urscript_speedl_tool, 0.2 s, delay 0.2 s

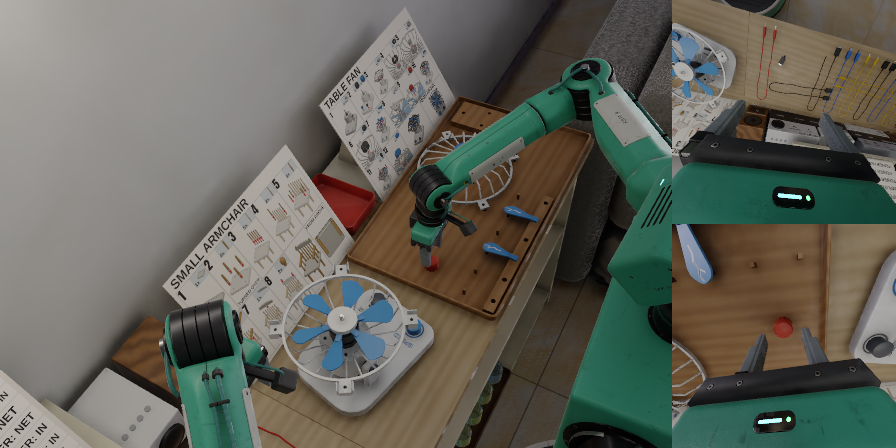R 83 1261 959, 0 100 -1, -49 -1 -87, 51. L -223 893 421, 0 100 0, -48 0 -88, 110. Base. Camera 1322, -8 76 64, 99 10 0

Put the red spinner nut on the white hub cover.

speedl(in_tool([0.002, 0.000, 0.045, 0.00, 0.00, 0.00]), a=5) # right
rq_move(131) # right
speedl(in_tool([0.000, 0.000, 0.000, 0.00, 0.00, 0.00]), a=5) # left
rq_move(0) # left
set_base([0.000, 0.000, 0.00])
